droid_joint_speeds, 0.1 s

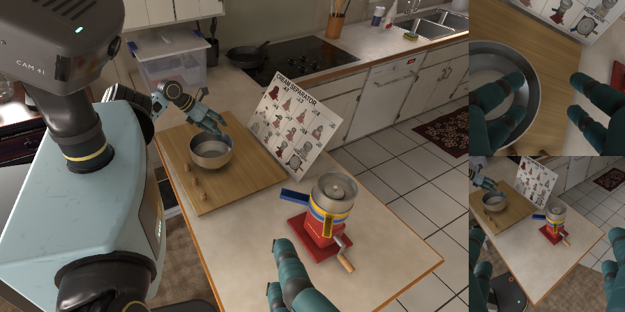R joints 25 86 39 107 -39 96 -107, 308 -297 660, 40 75 -53, 89 -45 4, 112, tips 19 -66 131, 19 66 131, -19 66 131, -19 -66 131. L joints -35 14 60 133 63 -82 102, 307 473 225, 64 -4 -76, 46 -78 43, 41, tips 19 29 131, 19 -29 131, -19 -29 131, -19 29 131. Torso joints 898. Base. Camera 198 -347 864, 15 71 -69, 98 -21 0

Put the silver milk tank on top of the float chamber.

[0.00, 0.00, 0.00, 0.00, 0.00, 0.00, 0.00, 0.00, 0.000, 0.000, 0.000, 0.000, 0.000, 0.000, 0.000, 0.000, 0.000, 0.000, 0.000, 0.000, -0.09, -0.28, 0.37, -0.37, 0.20, 0.06, -0.12, 0.63, 0.000, 0.000, 0.000, 0.000, 0.000, 0.000, 0.000, 0.000, 0.000, 0.000, 0.000, 0.000, 0.000, 0.000, 0.000, 0.00]
